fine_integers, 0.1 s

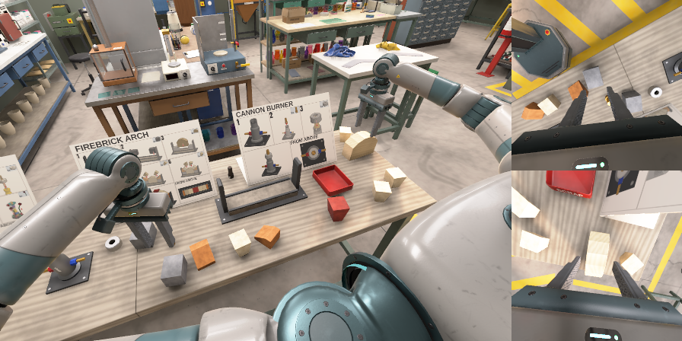R 651 -446 133, -1 0 -100, 100 0 -1, 78. L 456 430 155, 0 -1 -100, 41 91 -1, 50. Base. Camera 51 313 693, 68 -28 -68, -41 -91 -4
65111,-44583,13319,-22207,-22141,35,7824,45604,42959,15533,-6554,-30720,99,4951,0,0,0

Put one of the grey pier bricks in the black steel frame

65029,-44541,13414,-22217,-22149,38,7825,43840,43002,10453,-4940,-31034,-29,7386,-24,24,-1
